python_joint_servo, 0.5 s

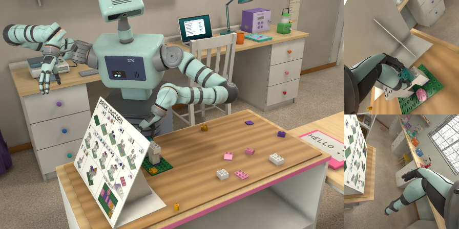R joints 121 73 -77 116 -127 98 -137, 515 -152 331, 3 0 -100, 100 0 3, 81, tips 13 -10 103, 18 89 104, 3 89 105. L joints 42 65 -27 125 88 -77 32, 470 186 99, 3 -1 -100, -68 73 -3, 28, tips 12 -18 104, 20 -58 105, 6 -58 105. Torso joints 172. Base. Camera 1596 545 797, -87 -20 -45, -20 98 -4
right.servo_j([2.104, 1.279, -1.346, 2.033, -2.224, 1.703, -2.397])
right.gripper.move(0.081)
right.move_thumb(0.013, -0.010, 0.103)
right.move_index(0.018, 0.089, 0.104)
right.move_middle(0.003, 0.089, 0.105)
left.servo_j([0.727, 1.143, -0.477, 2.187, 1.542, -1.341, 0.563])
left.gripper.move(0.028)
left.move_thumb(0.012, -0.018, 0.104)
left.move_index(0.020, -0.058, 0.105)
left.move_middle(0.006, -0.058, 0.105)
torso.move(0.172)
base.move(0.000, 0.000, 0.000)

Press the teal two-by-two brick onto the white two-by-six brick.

right.servo_j([2.104, 1.276, -1.346, 2.029, -2.224, 1.703, -2.399])
left.servo_j([0.704, 1.128, -0.484, 2.175, 1.513, -1.323, 0.542])
left.gripper.move(0.011)
left.move_thumb(0.016, -0.046, 0.095)
left.move_index(0.019, -0.045, 0.102)
left.move_middle(0.005, -0.044, 0.100)
